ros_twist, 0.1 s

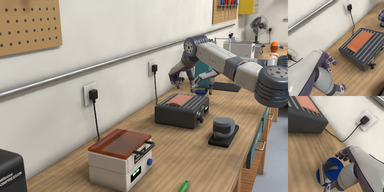R 727 -313 59, 18 11 -98, 81 55 21, 90, tips 15 -6 125, 21 99 126, 4 100 125, -12 100 122, -28 97 106. L 642 243 226, -9 -22 -97, -93 38 0, 40, tips 15 -9 125, 15 -85 126, 6 -43 74, -10 -40 66, -21 -39 60. Base. Camera 238 1414 555, 43 -86 -28, -89 -45 -1

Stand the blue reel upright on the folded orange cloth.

right_twist: {linear: {x: 0.010, y: 0.008, z: -0.055}, angular: {x: 0.00, y: 0.00, z: 0.00}}
right_gripper: {position: 0.069}
right_thumb: {thumb_x: 0.000, thumb_y: 0.000, thumb_z: 0.000}
right_index: {index_x: -0.001, index_y: -0.023, index_z: 0.009}
right_middle: {middle_x: 0.000, middle_y: -0.034, middle_z: 0.001}
right_ring: {ring_x: 0.000, ring_y: -0.028, ring_z: 0.002}
right_little: {little_x: 0.001, little_y: -0.054, little_z: 0.007}
left_twist: {linear: {x: 0.000, y: 0.000, z: 0.000}, angular: {x: 0.00, y: 0.00, z: 0.00}}
left_gripper: {position: 0.040}
left_thumb: {thumb_x: 0.000, thumb_y: 0.000, thumb_z: 0.000}
left_index: {index_x: 0.000, index_y: 0.000, index_z: 0.000}
left_middle: {middle_x: 0.000, middle_y: 0.000, middle_z: 0.000}
left_ring: {ring_x: 0.000, ring_y: 0.000, ring_z: 0.000}
left_little: {little_x: 0.000, little_y: 0.000, little_z: 0.000}
cmd_vel: {linear: {x: 0.000, y: 0.000}, angular: {z: 0.00}}
